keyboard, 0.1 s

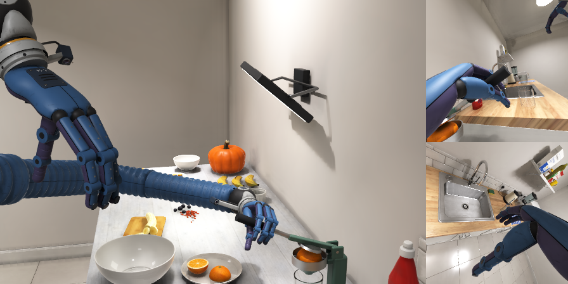R -184 188 547, 0 100 0, 82 0 -58, 116, tips 15 -27 139, 23 111 142, 6 111 142, -11 111 137. L 93 523 1059, -14 46 -88, -52 72 46, 25, tips 15 -21 144, 23 -62 142, 6 -62 143, -10 -63 138. Camera 768, 0 24 97, 100 1 0

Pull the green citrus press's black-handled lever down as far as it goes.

L> a4 f7 i1 e2 l1 x2
